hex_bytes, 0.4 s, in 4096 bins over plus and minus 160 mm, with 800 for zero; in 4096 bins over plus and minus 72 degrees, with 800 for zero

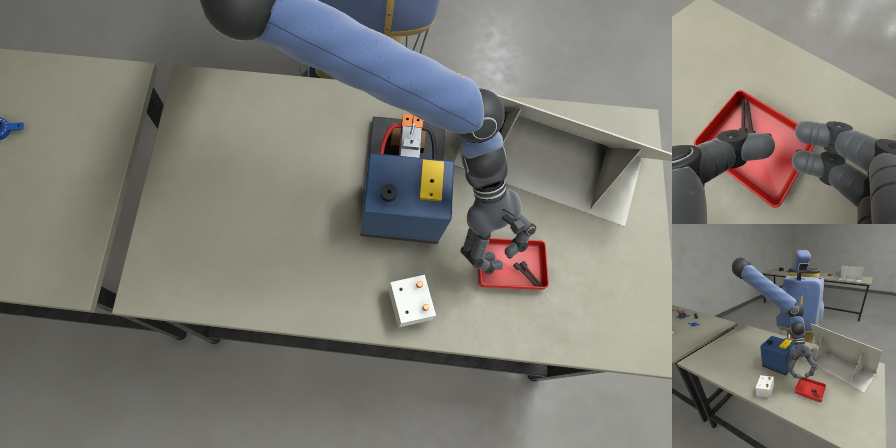R 342 1098 295, 31 80 -51, -89 5 -45, 17, tips 0 -20 159, 15 20 160, -15 19 161. Base. Camera 1192, -1 95 32, 100 1 0

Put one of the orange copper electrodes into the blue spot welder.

7F3B826917B46658C8E41800800800800800800800800800800800800
